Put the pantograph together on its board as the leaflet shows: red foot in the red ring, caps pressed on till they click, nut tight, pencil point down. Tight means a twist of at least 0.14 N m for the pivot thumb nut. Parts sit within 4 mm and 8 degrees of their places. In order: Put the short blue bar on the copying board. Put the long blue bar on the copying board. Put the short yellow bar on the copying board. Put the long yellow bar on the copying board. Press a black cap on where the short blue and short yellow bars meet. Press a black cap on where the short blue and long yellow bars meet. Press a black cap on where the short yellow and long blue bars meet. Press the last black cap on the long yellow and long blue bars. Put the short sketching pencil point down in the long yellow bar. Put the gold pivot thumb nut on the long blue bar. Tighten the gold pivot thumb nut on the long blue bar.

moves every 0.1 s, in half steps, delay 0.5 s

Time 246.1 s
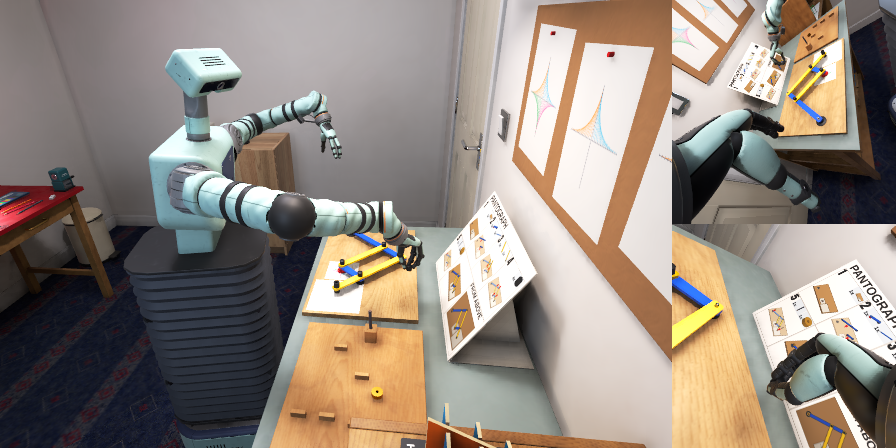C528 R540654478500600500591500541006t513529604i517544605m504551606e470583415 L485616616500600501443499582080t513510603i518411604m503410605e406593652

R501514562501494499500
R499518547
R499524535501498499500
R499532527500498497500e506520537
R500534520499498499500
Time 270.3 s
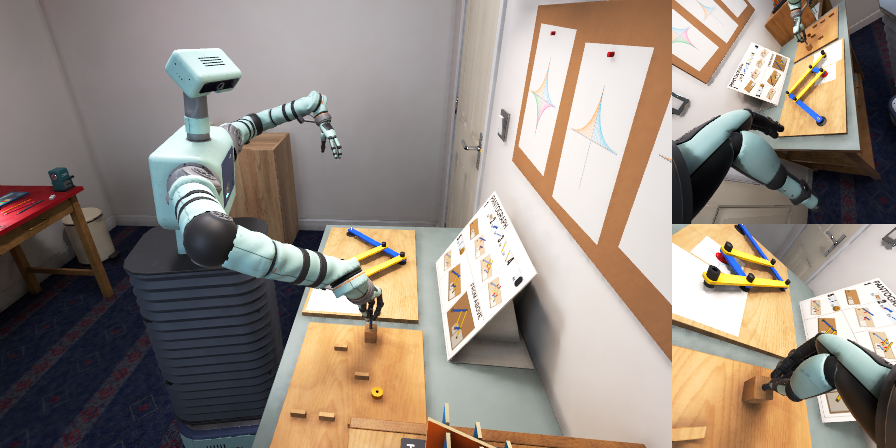C528 R509663434500600500565500576000t513534604i518543604m503546605e440580390 L485616616500600501443500582080t513510603i518411604m503410605e406593652

R499470501
R499470501
R499470501
R497470500t498505498
R497470497
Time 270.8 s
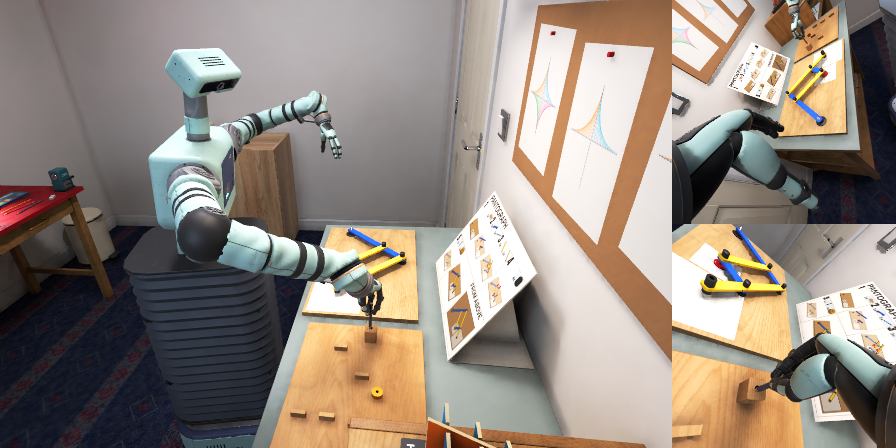C528 R509658433500600500565500576000t513534604i518543604m503546605e438578389 L485616616500600501443499582080t513510603i518411604m503410605e406593652

R499480499
hold
hold
hold
R487494519
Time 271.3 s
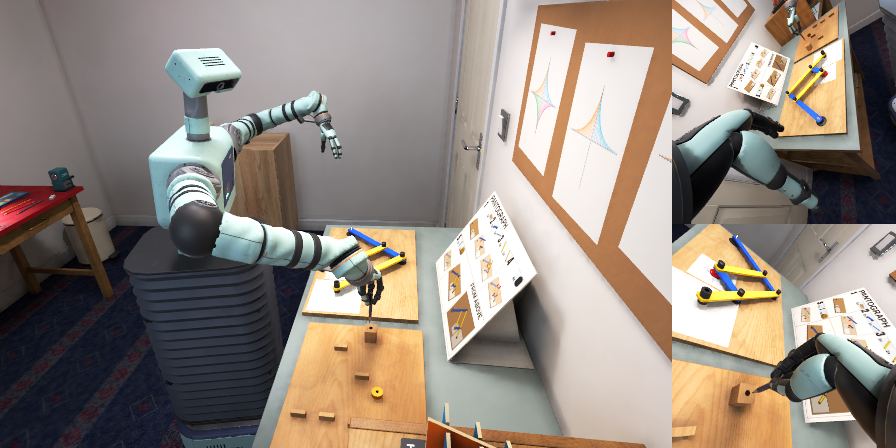C528 R509650434500600500565500576000t513534604i518543604m503546605e436574389 L485616616500600501443500582080t513510603i518411604m503410605e406593652

R476492538501498499500
R475490545503496497500
R474490547
R475494545501498499500
R479496544503498500500
R478498545503498500500
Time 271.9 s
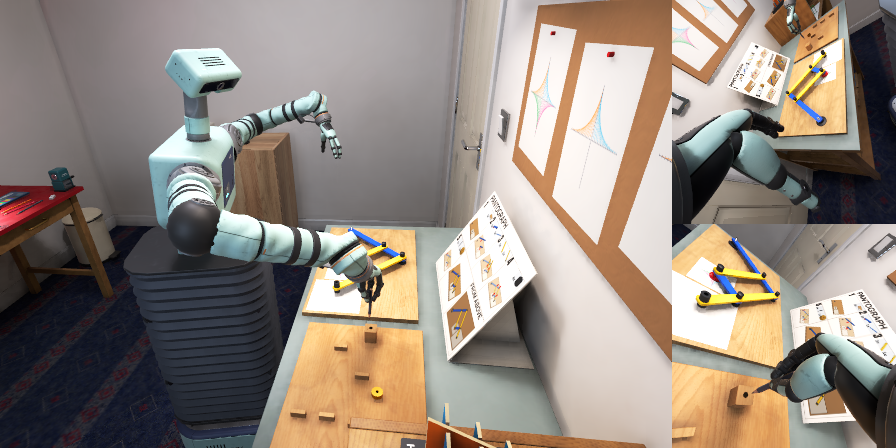C528 R508649435500600500565500576000t513534603i518543604m503546605e435573389 L485616616500600501443499582080t513510603i518411604m503410605e406593652

R476498547503496497500
R476498547
R475498548503498500500
R476498547504498499500e520504508
R478502545503496497500t498504499m501495498
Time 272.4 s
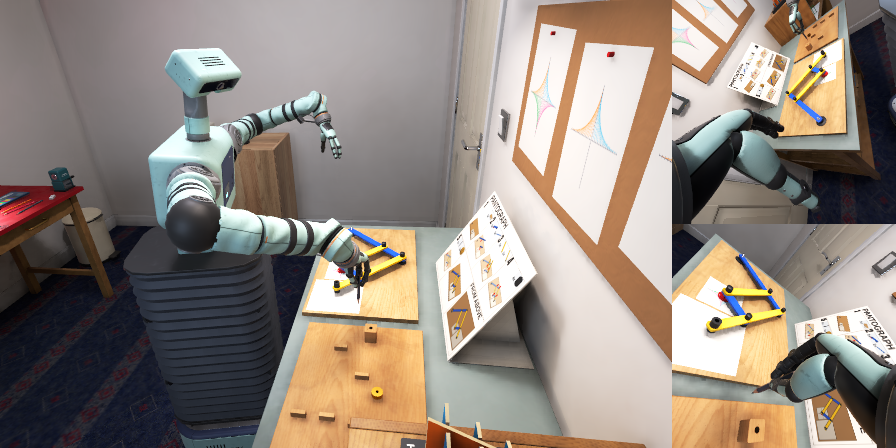C528 R502647448501600501563498578000t513534603i518543604m503546605e435572389 L485616616500600501443499582080t513510603i518411604m503410605e406593652

R476504544
R476506544501498499500
R476504544503498497500
R476504544
R476502547501496499500
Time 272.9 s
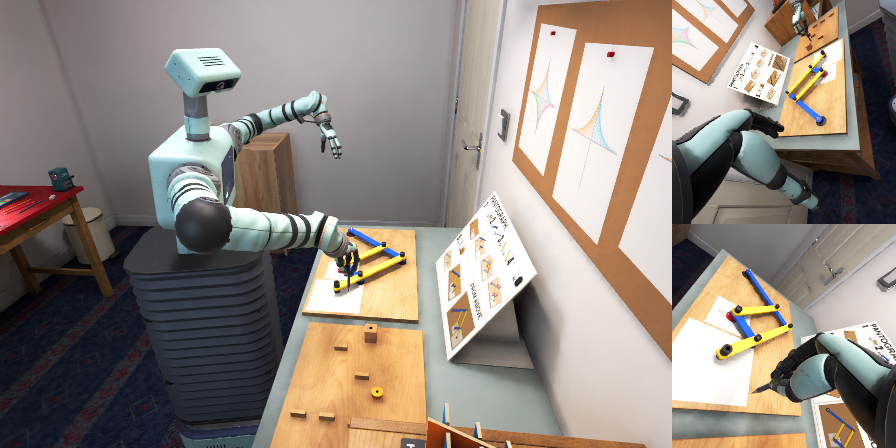C528 R496647461503600504561495579000t513534603i518543604m503546605e438573390 L485616616500600501443499582080t513510603i518411604m503410605e406593652

R478502545501496499500
R488500527e520510511
R493498507
hold
hold
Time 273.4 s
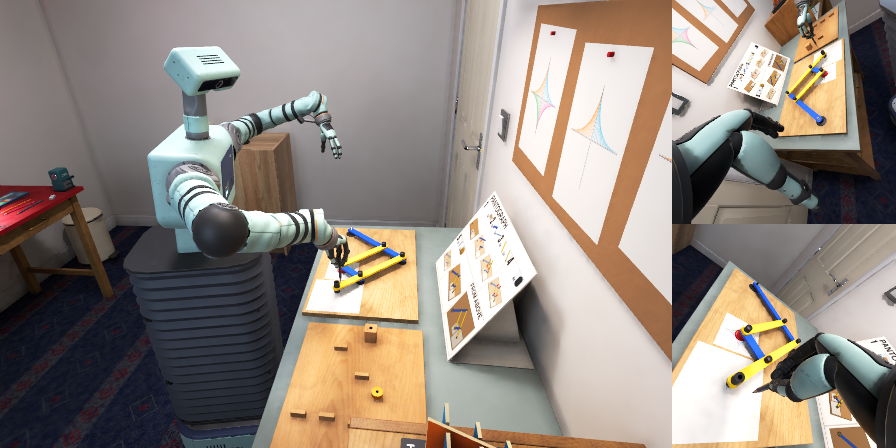C528 R490649475505600505559493580000t512533604i518542604m504546605e446579393 L485616616500600501443500582080t513510603i518411604m503410605e406593652

R500504497500500503500
R503510497499500504500
R503512497
R500512497499500501500
R499512496
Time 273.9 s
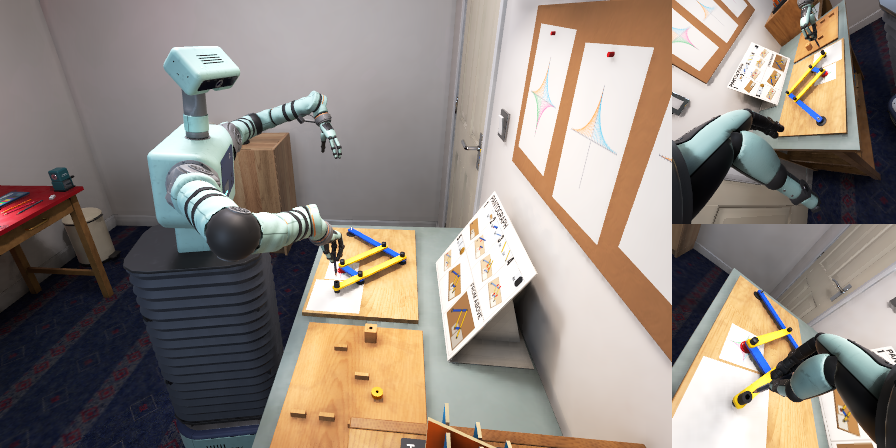C528 R487650480505600506558492581000t512533604i518542604m504546605e448580394 L485616616500600501443500582080t513510603i518411604m503410605e406593652

R500512497
R499510499
R497508500
hold
R499500499
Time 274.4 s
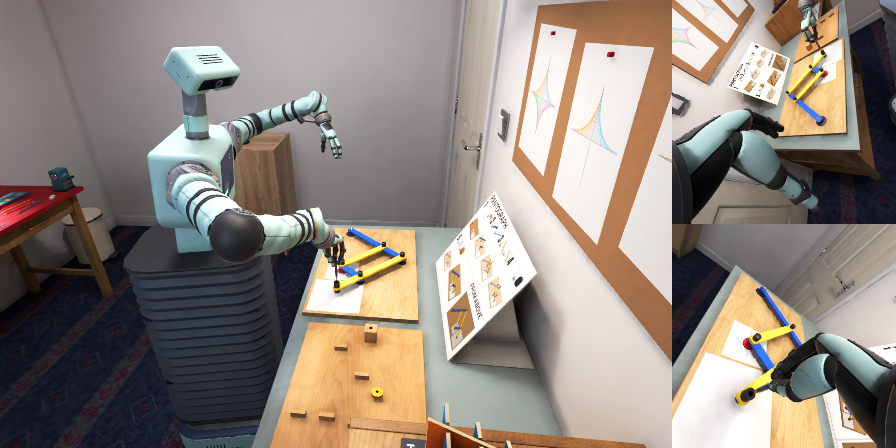C528 R488653480503600505558494581000t512533604i518542604m504546605e449582395 L485616616500600501443500582080t513510603i518411604m503410605e406593652

hold
hold
R497498500
R496502501
R496504501
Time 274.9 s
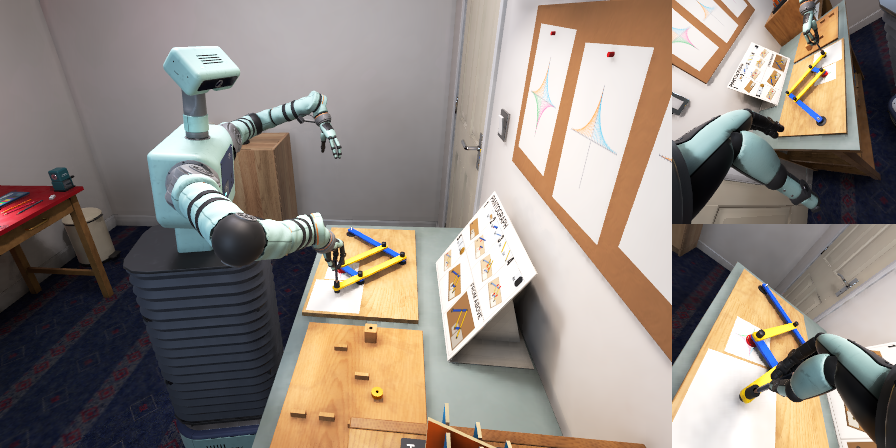C528 R488656479503600505558495581000t512533604i518542604m504546605e449584395 L485616616500600501443500582080t513510603i518411604m503410605e406593652

R497506500
R499508499
R499508499
R499508499
R500506500
R500504500
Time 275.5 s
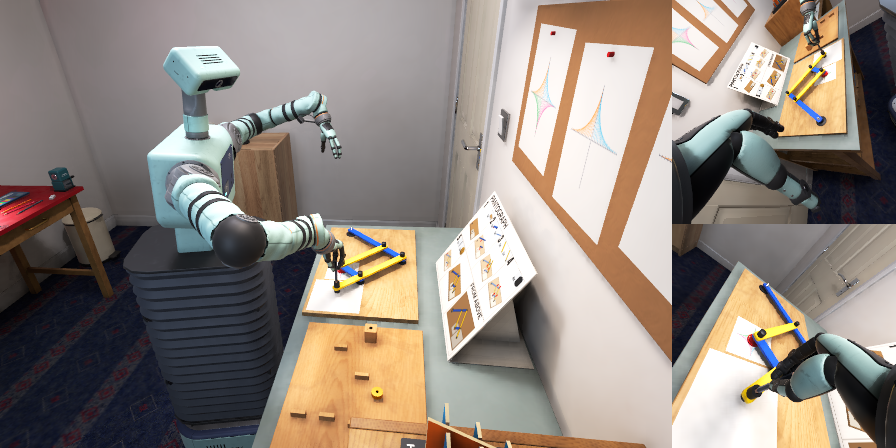C528 R488657480503600505558495581000t512533604i518542604m504546605e450585395 L485616616500600501443500582080t513510603i518411604m503410605e406593652

R497500500
hold
hold
R499502499
R499508499
